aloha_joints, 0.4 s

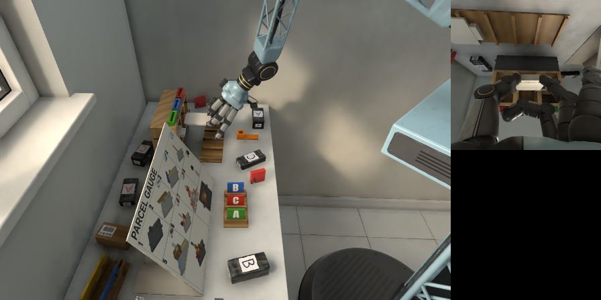R joints -17 58 -10 107 -58 -35 -60, 780 226 155, 43 47 -77, -72 69 2, 35, tips 0 -21 179, 30 113 166, 0 37 182, -30 -25 119. Torso joints 730. Base. Camera 18 814 840, 57 -48 -67, -65 -76 0
[-0.296, 1.016, -0.173, 1.866, -1.005, -0.612, -1.043, 0.23, 0.000, -0.021, 0.179, 0.030, 0.113, 0.166, 0.000, 0.037, 0.182, -0.030, -0.025, 0.119, 0.730, 0.000, 0.000, 0.000]

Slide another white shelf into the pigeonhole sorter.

[-0.305, 1.014, -0.165, 1.846, -1.011, -0.571, -1.009, 0.13, 0.000, -0.015, 0.177, 0.030, 0.113, 0.166, 0.000, 0.024, 0.179, -0.030, -0.025, 0.119, 0.730, 0.000, 0.000, 0.000]
